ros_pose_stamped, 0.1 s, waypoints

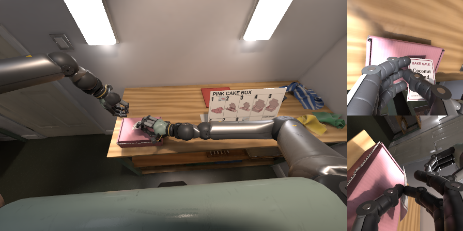R 437 132 984, 33 89 -32, 40 17 90, 0, tips 0 -10 145, 23 23 146, 0 4 141, -23 23 146. L 530 231 1006, 4 -34 -94, 12 -93 34, 0, tips 0 4 144, 23 -1 145, 0 -9 147, -23 -3 145. Base. Head -4 54. Camera 128 -3 1503, 58 -4 -81, -7 -100 0
right_pose: {position: {x: 0.4370, y: 0.1323, z: 0.9842}, orientation: {x: 0.270, y: 0.765, z: 0.584, w: 0.009}}
right_gripper: {position: 0.0000}
right_thumb: {thumb_x: 0.0000, thumb_y: -0.0096, thumb_z: 0.1454}
right_index: {index_x: 0.0230, index_y: 0.0229, index_z: 0.1464}
right_middle: {middle_x: 0.0000, middle_y: 0.0041, middle_z: 0.1413}
right_ring: {ring_x: -0.0230, ring_y: 0.0230, ring_z: 0.1465}
left_pose: {position: {x: 0.5302, y: 0.2307, z: 1.0058}, orientation: {x: 0.983, y: 0.062, z: 0.012, w: 0.175}}
left_gripper: {position: 0.0000}
left_thumb: {thumb_x: 0.0000, thumb_y: 0.0045, thumb_z: 0.1439}
left_index: {index_x: 0.0230, index_y: -0.0008, index_z: 0.1449}
left_middle: {middle_x: 0.0000, middle_y: -0.0086, middle_z: 0.1473}
left_ring: {ring_x: -0.0230, ring_y: -0.0027, ring_z: 0.1447}
base: {forward: 0.0000, left: 0.0000, turn_left: 0.000}
head: {pan: -0.068, tilt: 0.941}

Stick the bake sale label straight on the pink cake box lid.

right_pose: {position: {x: 0.4371, y: 0.1318, z: 0.9844}, orientation: {x: 0.270, y: 0.765, z: 0.584, w: 0.009}}
right_thumb: {thumb_x: 0.0000, thumb_y: -0.0045, thumb_z: 0.1433}
right_index: {index_x: 0.0230, index_y: 0.0231, index_z: 0.1462}
right_middle: {middle_x: 0.0000, middle_y: -0.0006, middle_z: 0.1389}
right_ring: {ring_x: -0.0230, ring_y: 0.0224, ring_z: 0.1464}
left_pose: {position: {x: 0.5304, y: 0.2303, z: 1.0067}, orientation: {x: 0.983, y: 0.063, z: 0.011, w: 0.175}}
left_gripper: {position: 0.0003}
left_thumb: {thumb_x: 0.0000, thumb_y: -0.0018, thumb_z: 0.1405}
left_index: {index_x: 0.0230, index_y: -0.0014, index_z: 0.1449}
left_middle: {middle_x: 0.0000, middle_y: -0.0016, middle_z: 0.1446}
left_ring: {ring_x: -0.0230, ring_y: -0.0033, ring_z: 0.1450}
base: {forward: 0.0000, left: 0.0006, turn_left: 0.000}
head: {pan: -0.055, tilt: 0.938}
